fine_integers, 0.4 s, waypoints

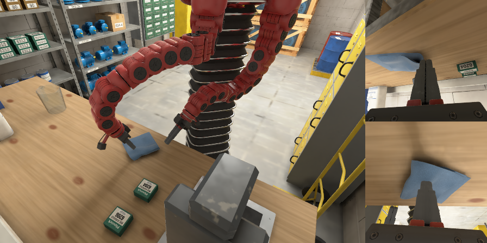R 327 -549 952, -24 31 -92, -79 -61 0, 0. L 320 -387 947, 24 -66 -71, 94 34 0, 0. Camera 976 -476 1583, -77 19 -62, 22 98 2
32740,-54937,95166,-26124,12921,5378,0,31977,-38735,94705,14065,19955,-5748,5

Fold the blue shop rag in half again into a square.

22166,-52396,95529,-25009,13762,5981,335,34051,-40285,94479,14053,19831,-5771,503
